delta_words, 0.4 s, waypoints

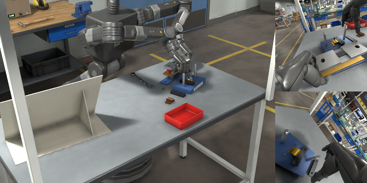R 197 810 1665, -8 99 -12, 80 -1 -60, 65, tips 15 -8 124, 15 100 125, 6 44 72, -10 41 63, -22 40 57. L 223 869 1911, -25 91 -33, -80 0 60, 32, tips 16 -14 124, 14 -76 125, 6 -45 63, -10 -44 56, -22 -42 51. Base. Camera 909, -2 47 88, 100 4 0

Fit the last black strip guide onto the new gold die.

R left 23 down 46 near 29 tipaway 7 tipright 5 open 1t500500500i500502500m500500502r500499502l500500502 L up 1 tipaway 0 close 15t502486498i501513498m500500500r500500500l501502502 B500500500
